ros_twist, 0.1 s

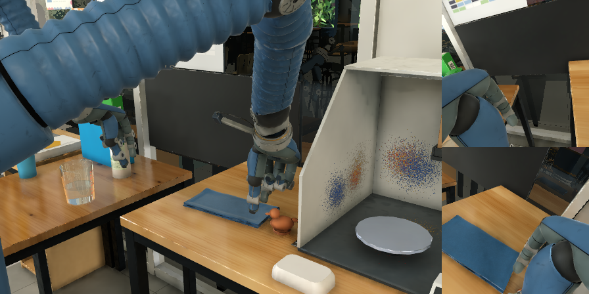R 782 -165 90, -10 16 -98, 97 25 -6, 27, tips 27 38 198, 27 112 200, 11 70 120, -18 65 106. L 724 322 125, 22 -21 -95, -84 -53 -8, 28, tips 27 -37 198, 27 -113 200, 11 -69 120, -18 -65 107. Camera -74 -804 585, 71 64 -31, 66 -75 -3

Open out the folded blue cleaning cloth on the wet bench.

right_twist: {linear: {x: 0.000, y: 0.001, z: 0.000}, angular: {x: 0.00, y: 0.00, z: 0.00}}
right_gripper: {position: 0.028}
right_thumb: {thumb_x: 0.000, thumb_y: 0.000, thumb_z: 0.000}
right_index: {index_x: 0.000, index_y: 0.000, index_z: 0.000}
right_middle: {middle_x: 0.000, middle_y: 0.000, middle_z: 0.000}
right_ring: {ring_x: 0.000, ring_y: 0.000, ring_z: 0.000}
left_twist: {linear: {x: 0.034, y: -0.233, z: -0.034}, angular: {x: 0.16, y: 0.13, z: -0.59}}
left_gripper: {position: 0.028}
left_thumb: {thumb_x: 0.000, thumb_y: 0.000, thumb_z: 0.000}
left_index: {index_x: 0.000, index_y: 0.000, index_z: 0.000}
left_middle: {middle_x: 0.000, middle_y: 0.000, middle_z: 0.000}
left_ring: {ring_x: 0.000, ring_y: 0.000, ring_z: 0.000}
